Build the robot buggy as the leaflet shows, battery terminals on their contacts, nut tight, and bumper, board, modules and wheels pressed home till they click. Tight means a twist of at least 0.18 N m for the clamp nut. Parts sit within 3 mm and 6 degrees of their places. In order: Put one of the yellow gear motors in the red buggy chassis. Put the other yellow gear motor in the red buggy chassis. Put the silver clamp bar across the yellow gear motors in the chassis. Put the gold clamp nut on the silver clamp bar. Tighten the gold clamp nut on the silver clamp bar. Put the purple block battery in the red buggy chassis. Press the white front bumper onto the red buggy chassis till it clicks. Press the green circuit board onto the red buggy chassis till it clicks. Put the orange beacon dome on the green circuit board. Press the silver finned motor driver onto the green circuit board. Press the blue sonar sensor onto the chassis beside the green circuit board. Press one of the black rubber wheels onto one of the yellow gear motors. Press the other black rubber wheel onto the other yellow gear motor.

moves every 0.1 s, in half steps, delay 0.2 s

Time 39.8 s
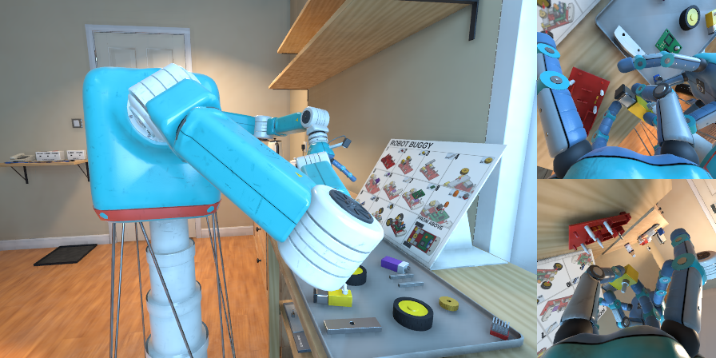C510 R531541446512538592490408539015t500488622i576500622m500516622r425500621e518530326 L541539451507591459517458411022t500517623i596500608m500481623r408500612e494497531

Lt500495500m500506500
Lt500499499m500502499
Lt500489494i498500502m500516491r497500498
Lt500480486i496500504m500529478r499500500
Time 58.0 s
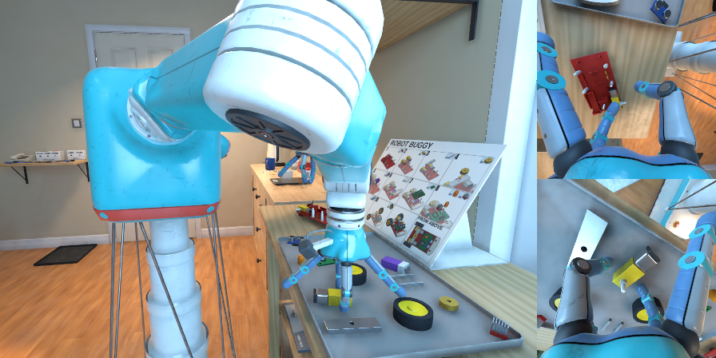C510 R532569358499600500514500599046t500470623i596500609m500530623r404500609e505489296 L531538464494598479452479415033t500523623i597500608m500477623r402500607e492490535

Rr498500498
hold
Rt500509500i504500496m500492501
Rt500510503m500493502r498500498
Rt500510503i504500496
Rt500511501i503500497m500493501r497500497
Rt500516497m500493501
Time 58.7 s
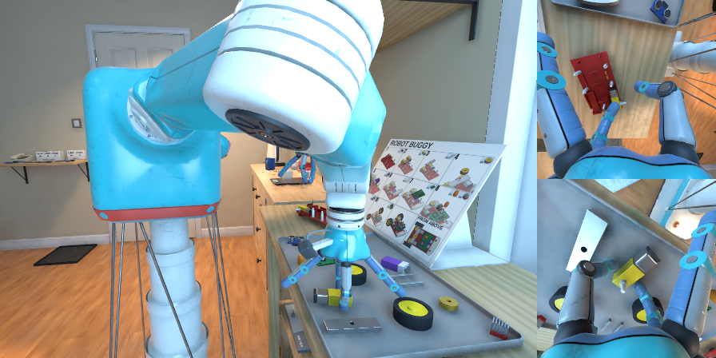C510 R532569358499600500514500599032t500479625i598500607m500524625r404500609e505489296 L531538464494598479452479415033t500523623i597500608m500477623r402500607e493490535

Rt500515496m500492500
Rm500491499
Rt500514494m500489498r499500499
Rt500518491m500488497
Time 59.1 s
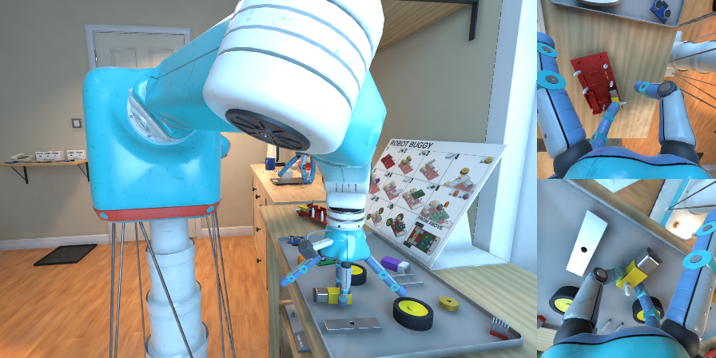C510 R532569358499600500514500599018t500491624i600500605m500522627r403500608e505489296 L531538464494598479452479415033t500523623i597500608m500477623r402500607e493490535

Rt500521487
Rt500521486
Rt500518486
Rt500513489
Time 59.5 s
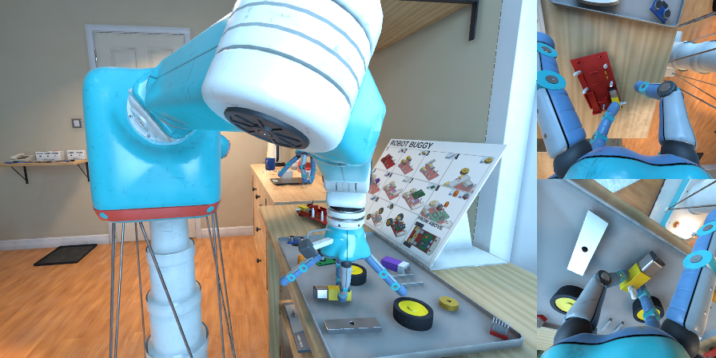C510 R532569358499600501514500599015t500499620i600500605m500528629r403500608e505489296 L531538464494598479452479415033t500523623i597500608m500477623r402500607e493490535

hold
hold
hold
hold
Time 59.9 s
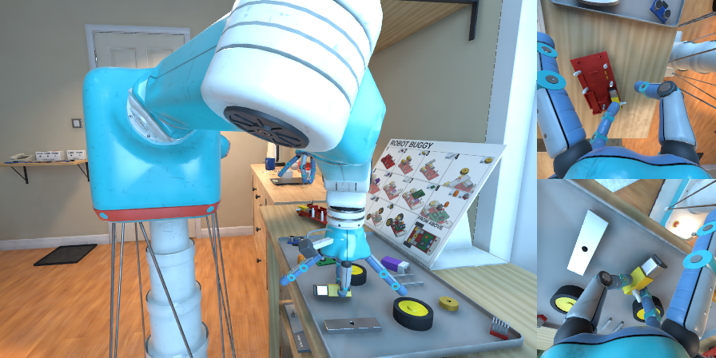C510 R532569358499600501514499599014t500502618i600500605m500530629r403500608e505489296 L531538464494598479452479415033t500523623i597500608m500477623r402500607e493490535

hold
R498500504t500495503m500484496
R499500506t500498501m500494499r499500500
R500500509t500500499m500501500
R499500506t500503497m500505500
Rt500501498m500506500r500500501
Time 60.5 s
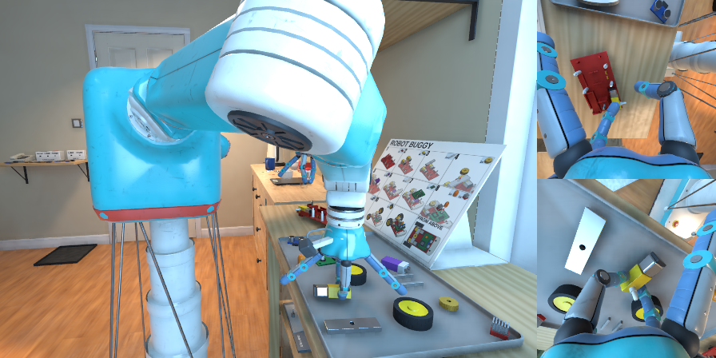C510 R532569359499600501514499599017t500497621i600500605m500528629r403500608e506490297 L531538464494598479452479415033t500523623i597500608m500477623r402500607e493490535

R499500502t500498499m500506500r502500502
Rt500484502i498500502m500505497r500500501
Rt500471503i497500503m500509495
Rt500472503m500511493r499500499
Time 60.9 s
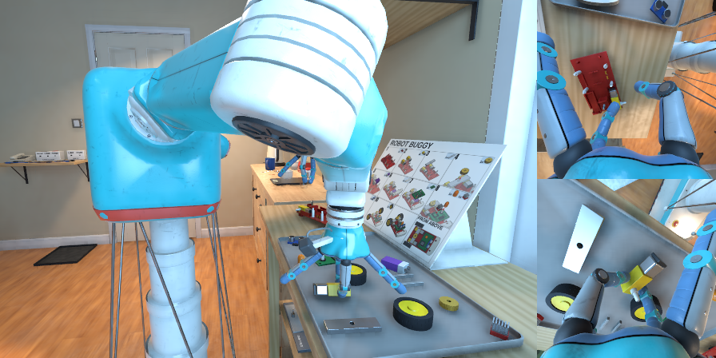C510 R532569360499600501514499599024t500495619i600500605m500532628r405500609e506490297 L531538464494598479452479415033t500523623i597500608m500477623r402500607e493490535

Rt500481502i498500502m500504496
Rm500499499
Rt500497501i499500501m500496501
hold
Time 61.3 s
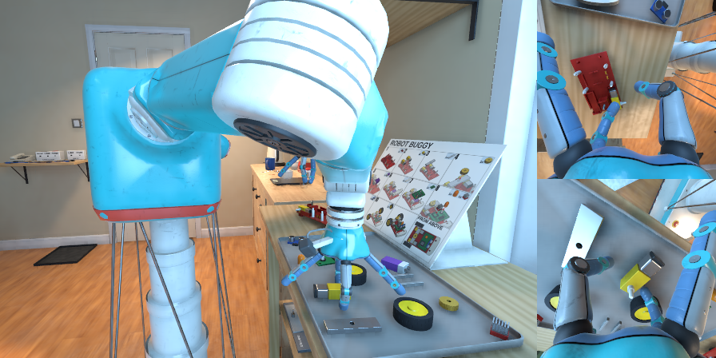C510 R532570360499600500514500599058t500467622i597500608m500538622r403500608e506490297 L531538464494598479452479415033t500523623i597500608m500477623r402500607e493490535

hold
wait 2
R499496502
R498496504500498500500
R497496505499494502500
